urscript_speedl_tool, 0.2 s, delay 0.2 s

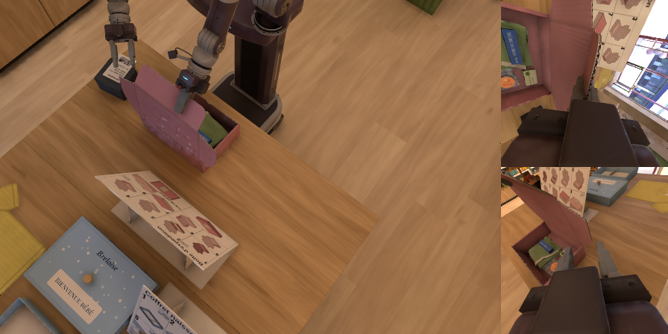R -384 1122 813, 10 42 -90, -99 0 -11, 45. L -172 1050 601, -44 71 -55, -45 -70 -55, 7. Base. Camera 1355, 3 93 37, 100 -4 0

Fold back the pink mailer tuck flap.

speedl(in_tool([0.000, 0.000, 0.000, 0.00, 0.00, 0.00]), a=5) # right
rq_move(133) # right
speedl(in_tool([-0.001, -0.001, 0.007, -0.25, 0.00, 0.00]), a=5) # left
rq_move(244) # left
set_base([0.000, 0.000, 0.00])
